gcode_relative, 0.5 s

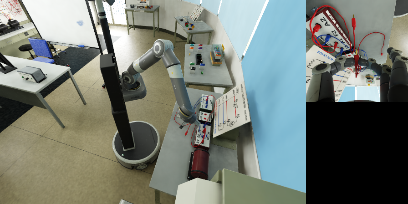R 425 -405 189, 41 32 -85, -54 84 6, 6, tips 0 -17 157, 30 95 176, 0 12 160, -30 95 176. Base. Camera -4 -1007 1062, 16 70 -70, 97 -25 -3

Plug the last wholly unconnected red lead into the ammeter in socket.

G91 G1 X99.1 Y55.3 Z-18.3 A8.4 B-14.3 C-10.7 S0.0
